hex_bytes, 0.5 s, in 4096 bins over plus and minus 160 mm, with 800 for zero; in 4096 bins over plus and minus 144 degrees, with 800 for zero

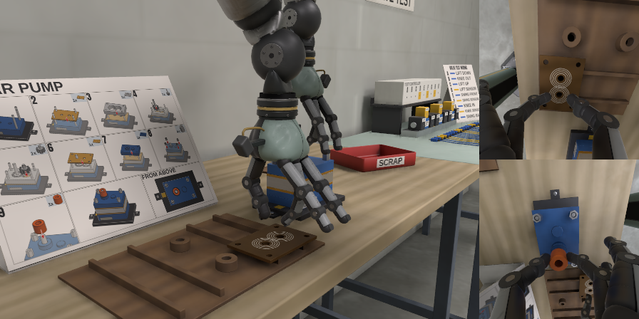R 116 148 855, 0 100 0, 74 0 -67, 22, tips 0 -22 145, 23 77 145, 0 18 146, -23 78 145. L 54 221 629, -1 100 0, -74 0 67, 23, tips 0 21 145, 23 -103 129, 0 -20 146, -23 -103 129. Base. Camera 287, 0 21 98, 100 1 0

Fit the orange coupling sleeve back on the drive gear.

8057FD87F800800800F1A800800800800800800800800800800800800800800800800800800D0F800800800800800800800800800800800800800800800
